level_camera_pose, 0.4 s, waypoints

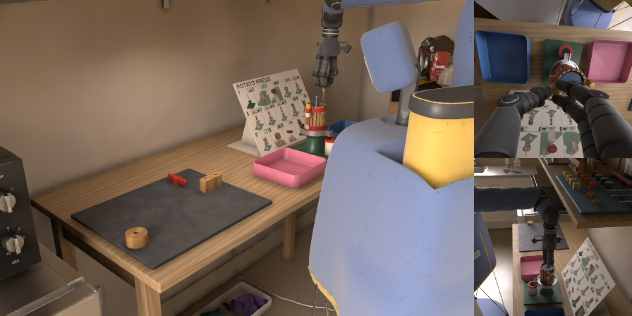R 334 382 1695, -4 100 -4, -67 -6 -74, 0, tips 0 -12 176, 15 12 178, -15 9 178. Base. Camera 645, 0 37 93, 100 0 0
R584595674496600496433494426000t500500500i500500500m500500500 B500500500

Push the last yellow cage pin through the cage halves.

R584596674496600495433494426000t500504499i500497499m500497499
